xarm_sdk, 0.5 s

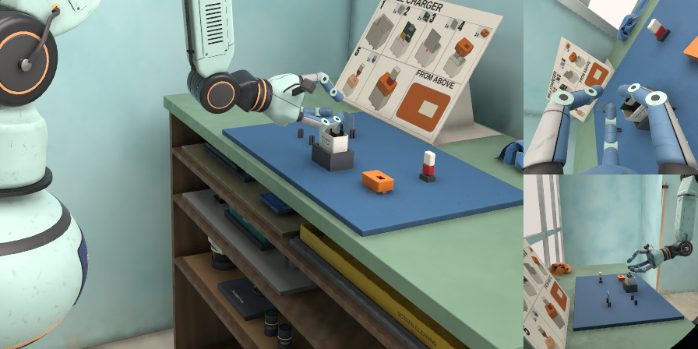R 572 215 125, 96 8 -26, -26 -2 -97, 26, tips 0 -21 147, 18 10 147, -18 11 147. Base. Camera -88 -1069 545, 35 86 -36, 93 -37 2
arm.set_servo_cartesian([572.2, 214.7, 125.1, -105.0, 0.4, -85.1])
arm.set_gripper_position(157)
arm.move_thumb(0.0, -21.2, 146.6)
arm.move_index(18.1, 10.4, 146.7)
arm.move_middle(-18.3, 10.9, 146.8)
base.move(0.0, 0.0, 0.0)

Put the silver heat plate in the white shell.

arm.set_servo_cartesian([571.1, 226.9, 139.8, -115.0, 0.3, -85.2])
arm.set_gripper_position(155)
arm.move_index(17.4, 10.0, 146.6)
arm.move_middle(-18.4, 10.9, 146.8)
